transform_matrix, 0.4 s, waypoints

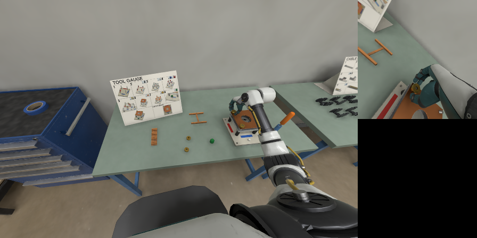R 528 -479 963, -1 -1 -100, 100 5 -1, 29, tips 15 25 125, 24 69 126, 6 69 126, -10 40 62, -22 40 56. Base. Head -12 48. Camera 72 -23 1503, 65 -14 -75, -21 -98 0
matrix: -0.048 0.999 -0.006 0.528 0.999 0.048 -0.013 -0.479 -0.013 -0.007 -1.000 0.963; gripper: 0.029; thumb: 0.015 0.025 0.125; index: 0.024 0.069 0.126; middle: 0.006 0.069 0.126; ring: -0.010 0.040 0.062; little: -0.022 0.040 0.056
base: 0.000 0.000 0.000
head: -0.210 0.838

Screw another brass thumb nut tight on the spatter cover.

matrix: -0.676 0.737 0.001 0.530 0.737 0.676 -0.003 -0.480 -0.003 -0.001 -1.000 0.964; thumb: 0.015 0.024 0.125; ring: -0.010 0.040 0.064; little: -0.022 0.040 0.058
